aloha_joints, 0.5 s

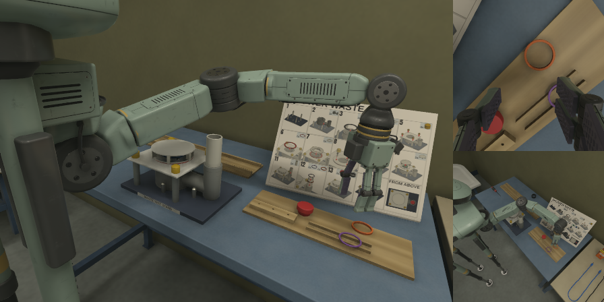R joints 14 108 90 72 72 96 -42, 602 -468 943, -1 1 -100, -71 -71 0, 62. Torso joints 619. Base. Camera -25 -473 1252, 81 46 -37, 52 -85 7
[0.238, 1.878, 1.573, 1.264, 1.264, 1.670, -0.731, 0.51, 0.619, 0.000, 0.000, 0.000]

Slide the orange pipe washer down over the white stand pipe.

[0.339, 1.799, 1.641, 1.139, 1.334, 1.601, -0.688, 0.51, 0.619, 0.000, 0.000, 0.000]
